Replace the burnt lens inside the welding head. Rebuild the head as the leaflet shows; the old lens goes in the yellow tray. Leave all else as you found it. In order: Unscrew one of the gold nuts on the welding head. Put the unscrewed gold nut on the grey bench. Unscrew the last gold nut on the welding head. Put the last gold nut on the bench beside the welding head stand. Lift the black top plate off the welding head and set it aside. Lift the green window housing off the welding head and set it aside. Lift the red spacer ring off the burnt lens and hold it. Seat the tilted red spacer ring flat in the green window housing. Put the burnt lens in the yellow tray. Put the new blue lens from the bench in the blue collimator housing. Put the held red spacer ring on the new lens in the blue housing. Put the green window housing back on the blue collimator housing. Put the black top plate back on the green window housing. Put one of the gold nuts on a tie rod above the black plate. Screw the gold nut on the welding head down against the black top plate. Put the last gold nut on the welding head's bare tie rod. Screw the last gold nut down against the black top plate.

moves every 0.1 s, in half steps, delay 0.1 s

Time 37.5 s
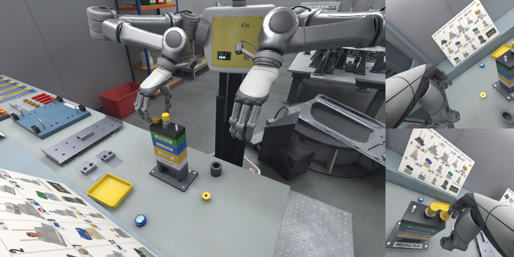C535 R468579395500600499419500441057t513514634i525587635m507588635r489588632e420516458 L530567357503600502553497585067t512491634i525407636m507407636r488407632e638519387

R557500448 L507502497
R550500443i501492500
R537500448i500496500
R507498475i500499500m500495500
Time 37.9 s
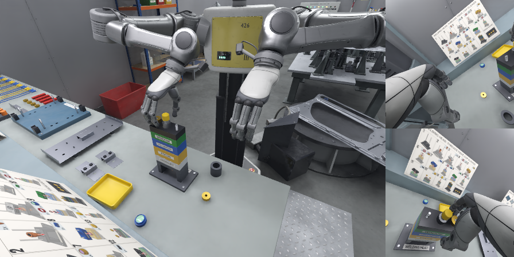C535 R476579385500600500419500442058t513514634i525587635m507589635r487593632e428517448 L530568356502600503553496585067t512491634i525407636m507407636r488407632e638519387

R465498515m500499500r501495500e461496547
R444500549i500501500r500499500e440492575
R453500574e440496581
R485500558e462498555
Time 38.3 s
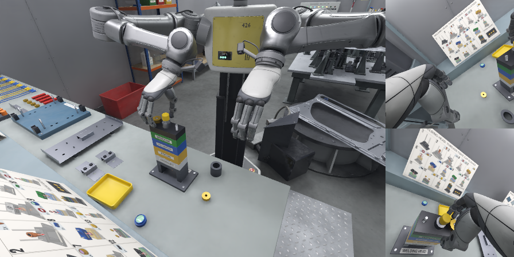C535 R469578390500600499419500441057t513514634i525587635m507587635r489588632e420516458 L531567356502600502553497585067t512491634i525407636m507407636r488407632e637519386

R524500516
R548502474
R557502448
R552500442i501492500
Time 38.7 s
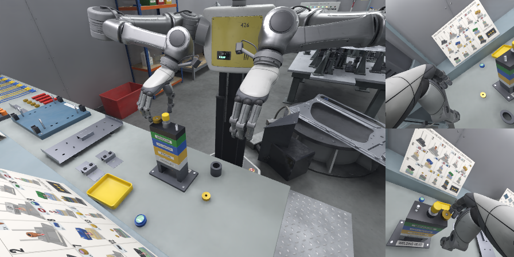C535 R472578391500600499419500442062t513514634i524594635m506591635r488588632e424516452 L530567356502600502553497585067t512491634i525407636m507407636r488407632e638519387

R539500447
R507498475m500495500
R463498515m500499500r501495499e458496550
R442500552i500501500r500499500e439492577
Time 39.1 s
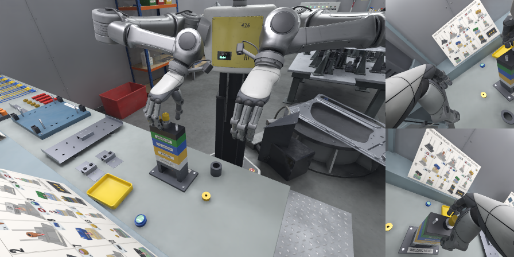C535 R476578383500600500419500441057t513514634i525587635m507587635r488588631e425516450 L531567356502600503553497585067t512491634i525407636m507407636r488407632e638519386

R453502576m500501500e440498581
R487502557r500501500e460500555
R525502513e493500509
R547500472
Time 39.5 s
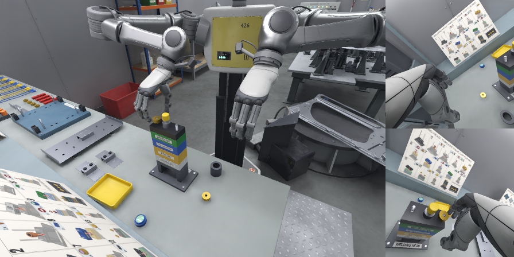C535 R468578396501600499419500441057t513514634i525588635m507588635r488588631e420515458 L530567357503600502553497585067t512491634i525407636m507407636r488407632e638519387

R556498447
R550500443i502492500
R537500448m501493499
R505498476m500495499
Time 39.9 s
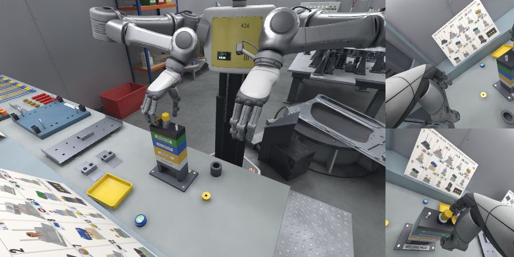C535 R476579385500600500419500442058t513514634i525588635m506589635r488593631e428516448 L530567356502600503553496585067t512491634i525407636m507407636r488407632e638519387

R462498513i500500501m500499500r501495500
R449500530r500499500
R471502519
hold
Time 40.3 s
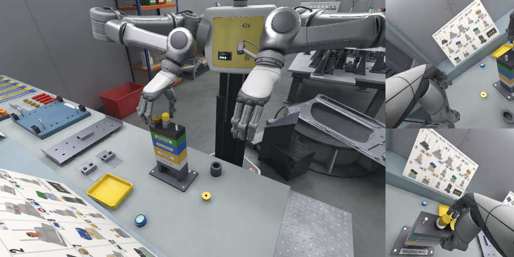C535 R470578387500600499419500441057t513514634i525587636m506587635r489588631e422516454 L530567356502600502553497585067t512491634i525407636m507407636r488407632e637519386

hold
hold
hold
hold
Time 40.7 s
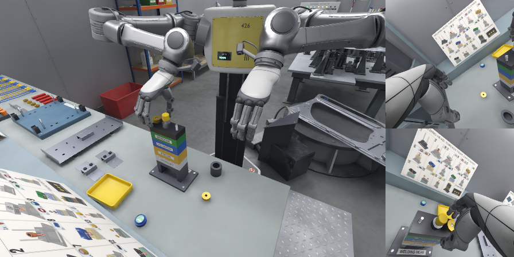C535 R470578386500600500419500441057t513514634i525587636m506587635r489588631e422516454 L531567356502600503553497585067t512491634i525407636m507407636r488407632e638519387

R502500504 L500500504
hold
hold
hold
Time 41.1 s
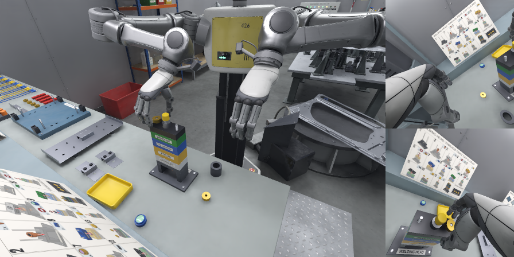C535 R469578387500600499419500441057t513514634i525587636m506587635r489588631e422516454 L530567356502600502553497585067t512491634i525407636m507407636r488407632e637519386

hold
R492500538e468494543
R486500566e458492561
R505500543
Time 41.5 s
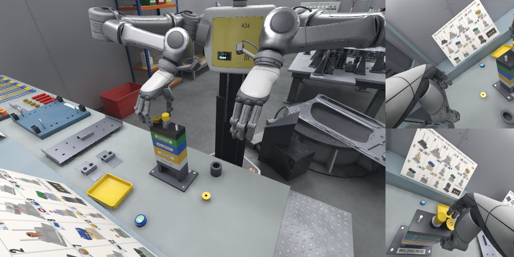C535 R468578391500600499419500441057t513514634i525587636m506587635r489588631e419515459 L530567356502600503553497585067t512491634i525407636m507407636r488407632e637519386

R532500498
R550500460
R558500441i501496499 L507504495
R548500443i500493499
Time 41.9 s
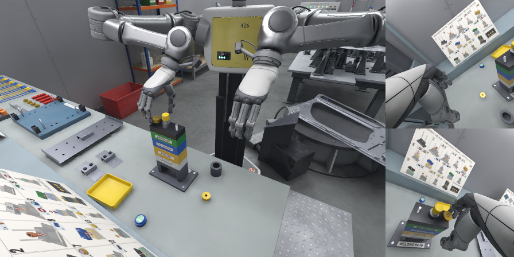C535 R473578390500600499419500442061t513514634i525590636m505593636r488588631e425516451 L530567356503600502553497585067t512491634i525407636m507407636r488407632e637519386

R526500459m501493499
R483498496i500501500m500498500r501495500e477500527
R447498535m501500500e445494566
R446502563m500501500e438496580
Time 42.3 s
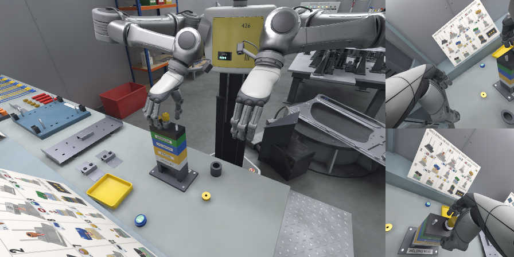C535 R474577384500600500419500441057t513514634i525587635m506587635r488588631e424515452 L531567356502600503553497585067t512491634i525407636m507407636r488407632e637519386

R467504572e446498574
R505500539
R537500495
R555500460
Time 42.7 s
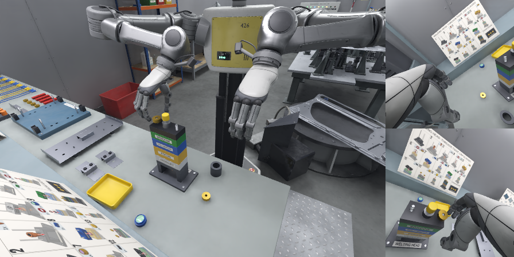C535 R469578395500600499419500441058t513514634i524589635m506588635r488588631e420515457 L530567357503600502553497585067t512491634i525407636m507407636r488407632e637519386

R557500444i501495500
R544500445i501492500
R526500459i500498500m501492499
R487498495m500498500
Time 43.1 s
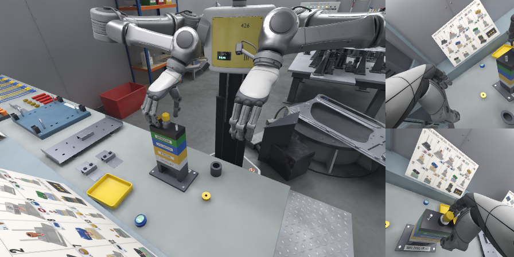C535 R477578384500600500419500442057t513514634i525587635m506589635r488592631e428517447 L530567356502600503553497585067t512491634i525407636m507407636r488407632e637519386

R450498531e443492567
R447502565
R468502574
R505500539
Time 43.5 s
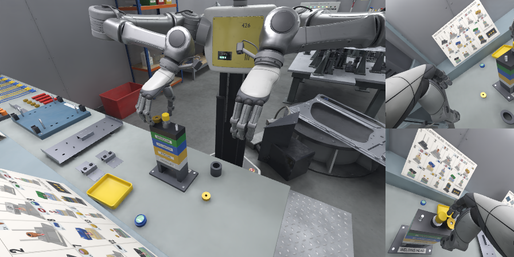C535 R468578392500600499419500441057t513514634i525587635m506587635r488588631e419515459 L530567356502600502553497585067t512491634i525407636m507407636r488407632e637519386

R538500493
R554502458
R556500442
R546500444i501491500
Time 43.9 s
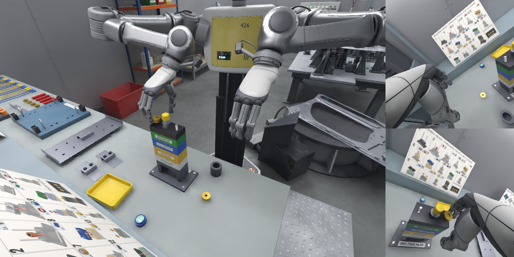C535 R473578390500600499419500442062t513514634i525591635m505594636r488588631e425516451 L530567356503600502553497585067t512491634i525407636m507407636r488407632e637519386

R526500457i500498500m502492499r501499500e512504486
R485498495r502494500e474496530
R447498535i500501500m500499500e442496569
R446498563m500501500r500499500e438498580
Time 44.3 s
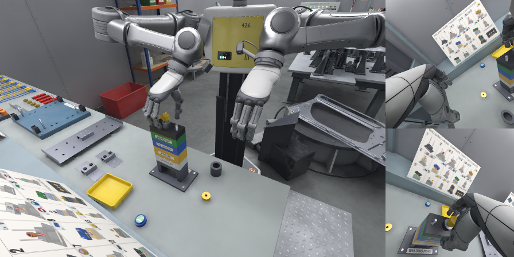C535 R474578385500600500419500441056t513514634i525587635m507587635r489588631e424515453 L531567356502600503553497585067t512491634i525407636m507407636r488407632e637519386

R467500572e446496574
R505500539m500501500r500501500
R538500493
R553500456
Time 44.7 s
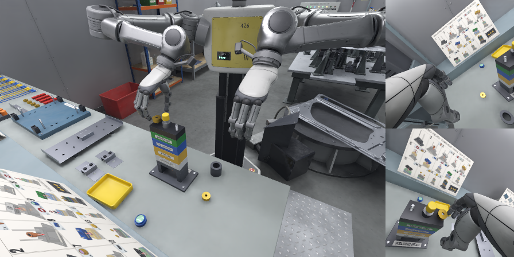C535 R469577395500600499419500441058t513514634i524589635m507588635r489588631e420515457 L530567357503600502553497585067t512491634i525407636m507407636r488407632e637519386

R556500442
R546500444i501492500
R526500457i500498500m501492499
R482500494m500498500r500494500
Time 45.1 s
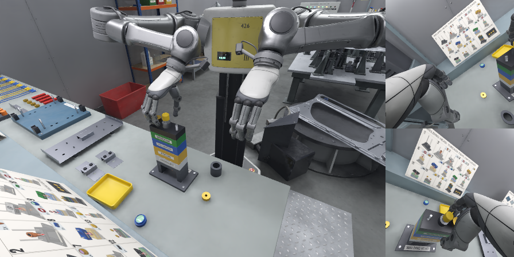C535 R477577384500600500419500441057t513514634i525587635m507589635r489591632e428516447 L530567356502600503553497585067t512491634i525407636m507407636r488407632e637519386

R447500533r500498500e445494566
R444502564i500501500
R468502574
R507500538
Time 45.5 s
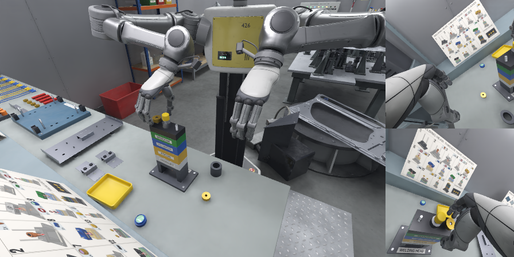C535 R467578392500600499419500441057t513514634i525587635m507587635r489588632e419515459 L530567356502600502553497585067t512491634i525407636m507407636r488407632e637519386

R538500493
R554502458
R556502442i500495500
R544500445i500493501
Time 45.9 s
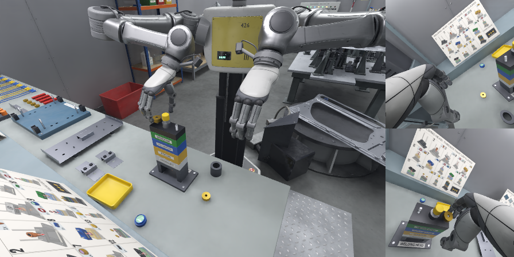C535 R473577389500600499419500442062t513514634i525590635m506594636r489588632e425516451 L530567356502600503553497585067t512491634i525407636m507407636r488407632e637519386

R524500460i500498500m500493499e512502486
R480500499m500498500e475498530
R444502532i500501500m500500501e440498570
R448504532m500501500
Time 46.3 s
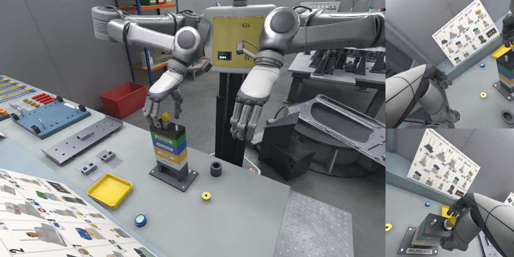C535 R473577385500600500419500441056t513514634i525587635m507587635r489588632e423515453 L531567356502600503553497585067t512491634i525407636m507407636r488407632e637519386

R474504515
R499504503
hold
R506500500
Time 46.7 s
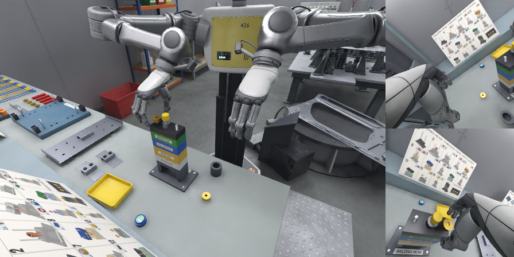C535 R468578388500600499419500441057t513514634i525588636m507588635r489588632e421516456 L530567356502600502553497585067t512491634i525407636m507407636r488407632e637519386

hold
hold
hold
Rt501503500i500496500m500497500r500496500
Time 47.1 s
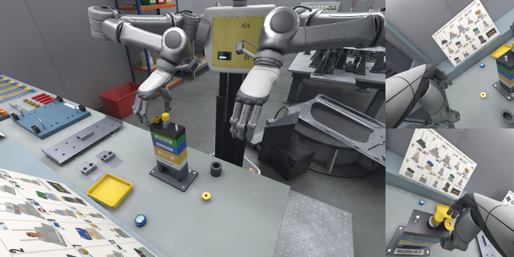C535 R467578388500600499419500441057t513514634i525588636m507588635r489588632e421515456 L530567356502600502553497585067t512491634i525407636m507407636r488407632e637519386

Rt501507500i500493500m500493500r500493500
Rt502510500i500490500m500490500r500490500
Rt502511500i500490500m500490500r500490500
Rt502510500i500490500m500490500r500489500
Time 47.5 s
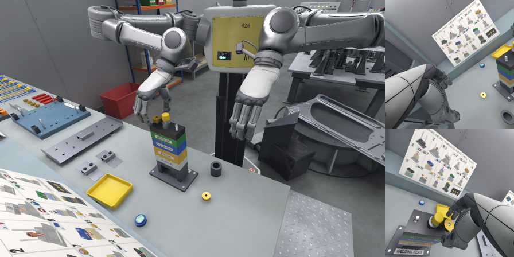C535 R468578388500600499419500441041t514522634i525579636m507579635r489579632e421515456 L530567356502600503553497585067t512491634i525407636m507407636r488407632e637519386

Rt501509500i500489500m500490500r500489500
Rt501509500i500494500m500490500r500494500
Rt500501500m500498500r500495500
R505500502500496500500t501510497i499493497m500498498
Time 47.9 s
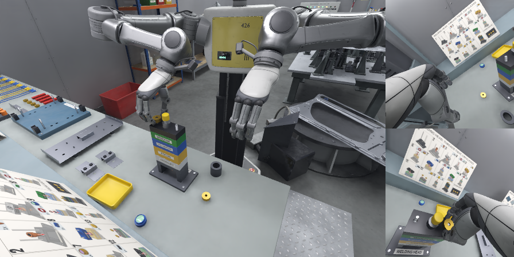C535 R467578388500600499419500441023t515530635i525570636m507570636r489568632e421515456 L530567356502600502553497585067t512491634i525407636m507407636r488407632e637519386

R505498502500492500500t502522492i498486495m500494497
R503496503500488500500t503531487i498481493m500490496
R503494503500486500500t503529488
R504492500500486500500t503529488i497480493m499488495r500498500
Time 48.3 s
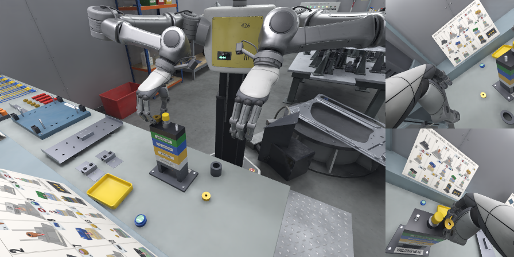C535 R467578388500600500423500436020t516534633i526569635m507571635r489565632e419515458 L530567356502600503553497585067t512491634i525407636m507407636r488407632e637519386

R504490500500486500500t503528489m499487495
R503486501500486500500t503528489
R503478501498488501500t503529489
R504476500498490501500t503529488
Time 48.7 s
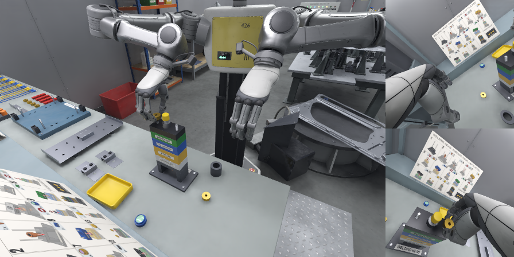C535 R467575388500600500431500428020t516533633i525569635m506571635r489564632e418513461 L530567356502600503553497585067t512491634i525407636m507407636r488407632e637519386

R503480501t503529488
R503488501t503529488
Rt502529488
Rt502529488
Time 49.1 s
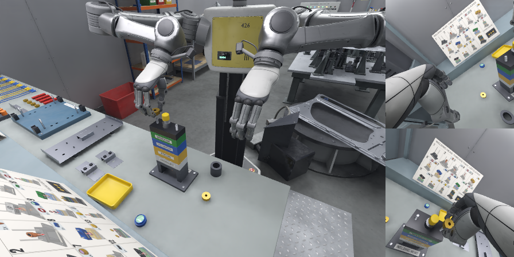C535 R467571388500600499433499426020t516533633i525569635m506571635r489564632e418512462 L530567356502600502553497585067t512491634i525407636m507407636r488407632e637519386

Rt502529488
Rt502529488
R498500505t502529488
R484500513500498500500t502529488
R466504523502496499500t502529489 L496502506
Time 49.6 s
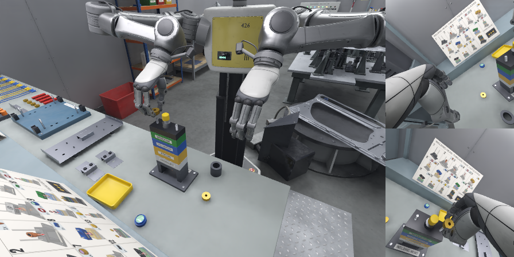C535 R466571388500600499433499426020t516533633i525569635m506571635r489564632e416512464 L530567356502600503553497585067t512491634i525407636m507407636r488407632e637519386

R447510533502496499500t502529489e457496580 L481502512
R439526536500496500500t502529488 L457504522
R444548532500494500500t502529488 L434508534e409500479
R456572525500492500500t502529488 L415510541
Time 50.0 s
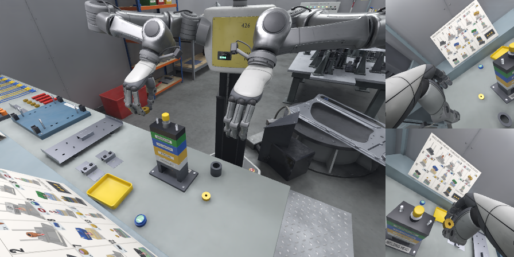C535 R454575395500600500436500423020t516533633i525568635m506570635r489564632e409513477 L523568360502600503553496585067t512491634i525407636m507407636r488407632e628519384

R468588517500494500500t502529488 L405512543
R477600514500494500500t502529488 L404514544
R483604511498494501500t502529488e484554530 L406512545
R488604512498494501500t502529489e490554524 L409510546
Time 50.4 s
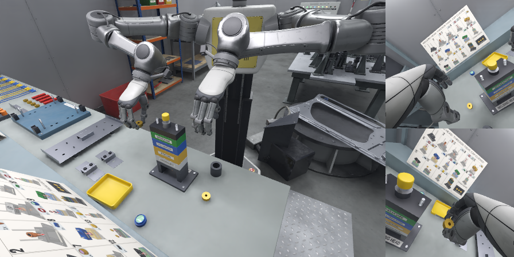C535 R447595398500600500440500420020t516533633i525568635m506570635r489563632e406524482 L502570369503600503553496585067t512491634i525407636m507407636r488407632e606521382

R492602512t502529489e494554518 L407512547
R493602509499496498500t502529489 L414520544
R493602505499496498500t502529488 L428532541
R494594502t502529488 L448540530
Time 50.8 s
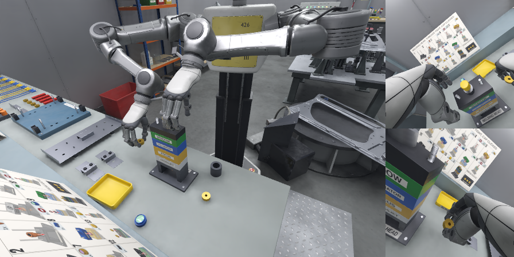C535 R444617400501600500443501418020t516533633i525568635m506570635r489563632e406537483 L482574378503600503553496585067t512491634i525407636m507407636r488407632e586524384

R501580502498498501500t502529488e503548507 L471544519e441526514
R503564501t502529488e502536506 L489540511e457520516
R504546500t502529488 L500526506
R503530503t502529488 L504512505
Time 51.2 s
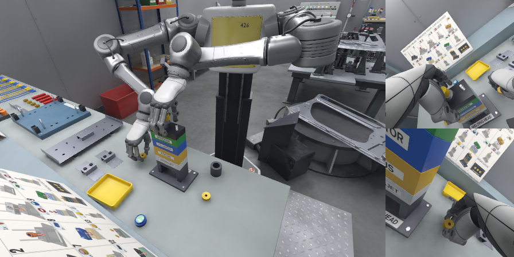C535 R443634400500600500444500417020t516533633i525568635m506570635r489563632e408546482 L475583382503600503553496585067t512491634i525407636m507407636r488407632e581528386

R503518503t501529489 L503506503
R503508501t501529489 L503504501
Rt501529489
Rt501529488
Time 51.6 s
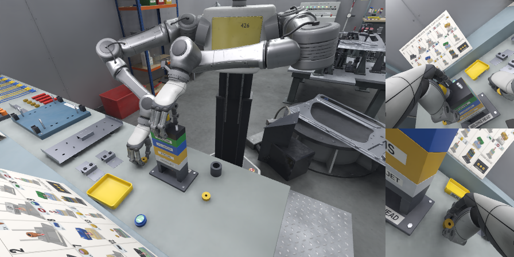C535 R443637400500600500444500417020t516533633i525568635m506570635r489563632e408548482 L475584382502600502553497585067t512491634i525407636m507407636r488407632e581529386

Rt501529488
Rt501529488
Rt501529488
Rt501529489
Rt501529489 L506502500
Rt501529489
Rt501529489
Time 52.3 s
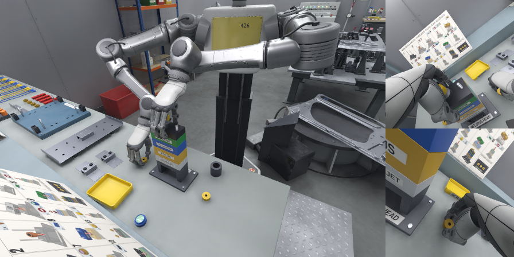C535 R443637400500600500444500417020t516533633i525568635m506570635r489563632e408548482 L475584382502600502553497585067t512491634i525407636m507407636r488407632e581529386

Rt501529488
Rt501529488
Rt500522492i498486495m500491496 Lt500499500i500501500m500502500r500502500
Rt500508498i499495499m500497499 Lt501496500i500504500m500506500r500505500
Rt500499500i500501500m500501500 L503502503t501492500i500508500m500509500r500508500
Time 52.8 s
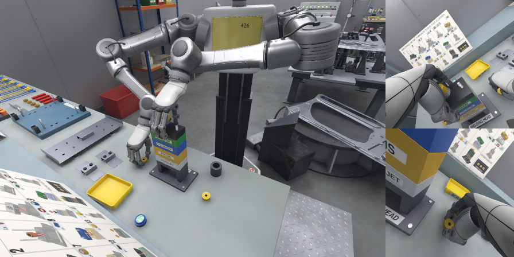C535 R443637400500600500444500417021t516532634i526568635m506570635r489563632e408548482 L476584382502600503553497585064t512489634i525408636m506409636r488409632e581529386

Rr500501500 Lt502490500i500510500m500510500r500510500
Ri500501500m500501500r500502500 Lt502491500i500510500m500506500r500505500
R504492500t500499500i500501500m500501500r500503500 Lt501497500i500505500m500500499r500500499
R503478501t499497500i500503500m500503500r500504500 L503500503t500493499i499505499m500504499r500502499
